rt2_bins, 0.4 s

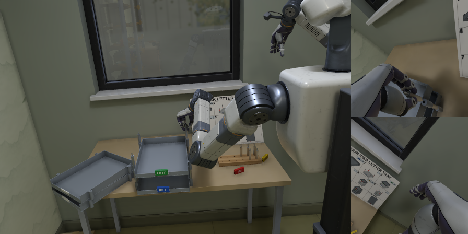R 608 -47 553, 0 0 -100, 100 0 0, 96, tips 15 -12 123, 21 106 124, 4 106 125, -13 107 122, -28 104 102. L 623 406 194, 4 6 -100, -66 -75 -7, 4, tips 15 -36 124, 24 -54 125, 6 -57 126, -10 -42 56, -22 -42 51. Base. Camera -668 455 761, 93 0 -36, -3 -100 -8

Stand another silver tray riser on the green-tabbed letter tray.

0 128 128 128 128 128 128 0 128 128 128 128 128 128 128 128 128 128 128 128 128 128 128 127 127 126 132 133 128 255 128 128 128 128 128 128 128 128 128 128 128 128 128 128 128 128 128 128
